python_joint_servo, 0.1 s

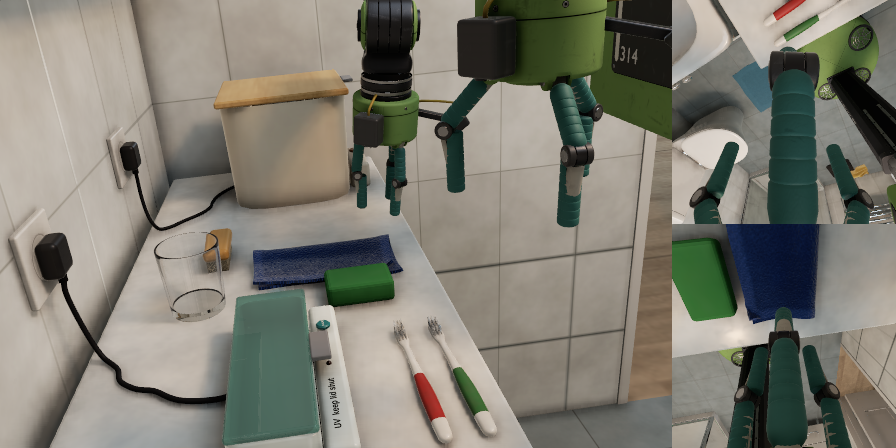R joints 102 40 -109 123 87 -82 56, 400 -150 939, 7 -12 -99, 45 -88 14, 42. L joints 96 60 -73 132 -72 104 -106, 340 211 1063, 0 0 -100, 0 -100 0, 102. Torso joints 730. Camera 515 627 1233, -6 -92 -38, -99 10 -9
right.servo_j([1.783, 0.699, -1.894, 2.154, 1.514, -1.433, 0.971])
right.gripper.move(0.042)
left.servo_j([1.679, 1.053, -1.278, 2.305, -1.264, 1.816, -1.843])
left.gripper.move(0.102)
torso.move(0.730)

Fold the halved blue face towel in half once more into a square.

right.servo_j([1.762, 0.816, -1.866, 2.113, 1.599, -1.379, 0.761])
